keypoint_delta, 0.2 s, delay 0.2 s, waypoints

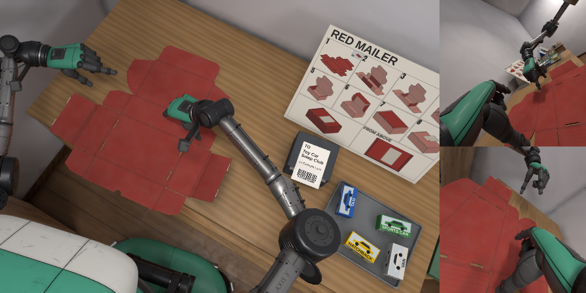R -95 898 389, -3 100 1, -81 -3 59, 72, tips 15 -12 123, 15 105 124, 6 43 74, -10 40 66, -22 39 60. L -318 839 506, 63 77 -5, -77 64 5, 71, tips 15 12 123, 15 -105 124, 6 -44 74, -10 -40 66, -22 -39 60. Base. Camera 960, 1 94 34, 100 -2 0

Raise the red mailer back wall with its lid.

R455512542510497494504503501t500500500i500500500m500500501r500500500l500500500 L499500500498503501505496500t500501500i500499500m500500500r500500500l500500500 B500500500
